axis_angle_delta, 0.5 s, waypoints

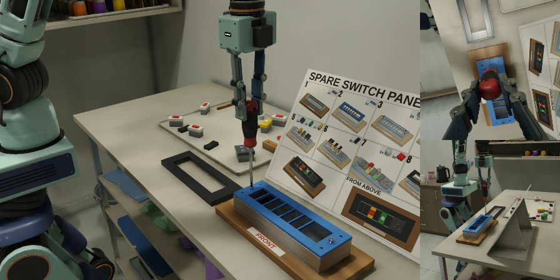R 399 -360 258, 0 0 -100, 100 4 0, 31. Base. Camera -70 -933 545, 49 76 -44, 82 -56 -6

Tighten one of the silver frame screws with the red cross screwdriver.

position: 0.2 -0.1 -0.2; rotation: 0.00 0.00 -1.00 24.5; gripper: 2.2
base: 0.0 0.0 0.0
